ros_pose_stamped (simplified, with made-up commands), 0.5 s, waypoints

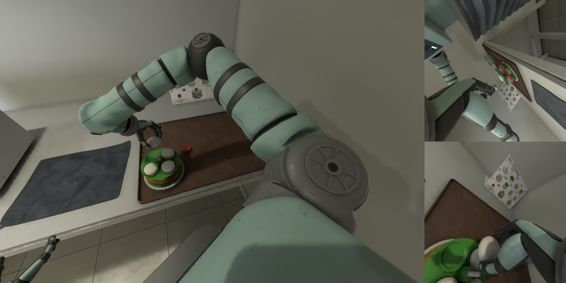R 465 -147 1165, -17 -10 -98, 49 -87 1, 43, tips 13 10 104, 18 66 105, 4 66 105. L 369 225 1140, 90 -38 -21, 39 92 0, 81, tips 13 10 103, 18 -89 104, 3 -90 105. Base. Head -44 47. Camera 53 -53 1550, 49 -48 -73, -69 -72 1
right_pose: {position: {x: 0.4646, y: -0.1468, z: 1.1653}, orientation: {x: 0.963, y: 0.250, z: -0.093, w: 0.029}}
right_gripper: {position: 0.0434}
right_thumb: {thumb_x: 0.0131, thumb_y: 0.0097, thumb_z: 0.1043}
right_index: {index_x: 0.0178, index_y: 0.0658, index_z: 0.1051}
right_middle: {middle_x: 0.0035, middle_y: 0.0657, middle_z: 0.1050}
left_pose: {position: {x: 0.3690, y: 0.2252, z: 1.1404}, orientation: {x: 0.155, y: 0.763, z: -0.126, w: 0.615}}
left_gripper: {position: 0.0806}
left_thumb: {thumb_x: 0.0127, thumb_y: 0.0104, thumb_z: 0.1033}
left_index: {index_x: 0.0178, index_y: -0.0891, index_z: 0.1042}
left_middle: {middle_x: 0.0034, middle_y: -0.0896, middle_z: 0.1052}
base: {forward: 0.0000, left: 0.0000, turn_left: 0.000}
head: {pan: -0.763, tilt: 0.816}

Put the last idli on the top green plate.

right_pose: {position: {x: 0.4742, y: -0.1149, z: 1.1238}, orientation: {x: 0.974, y: 0.204, z: -0.093, w: 0.020}}
right_gripper: {position: 0.0287}
right_thumb: {thumb_x: 0.0138, thumb_y: 0.0227, thumb_z: 0.1025}
right_index: {index_x: 0.0170, index_y: 0.0575, index_z: 0.1039}
right_middle: {middle_x: 0.0031, middle_y: 0.0612, middle_z: 0.1041}
left_pose: {position: {x: 0.3689, y: 0.2245, z: 1.1405}, orientation: {x: 0.155, y: 0.762, z: -0.126, w: 0.615}}
left_thumb: {thumb_x: 0.0127, thumb_y: 0.0103, thumb_z: 0.1033}
left_index: {index_x: 0.0178, index_y: -0.0890, index_z: 0.1043}
left_middle: {middle_x: 0.0034, middle_y: -0.0895, middle_z: 0.1053}
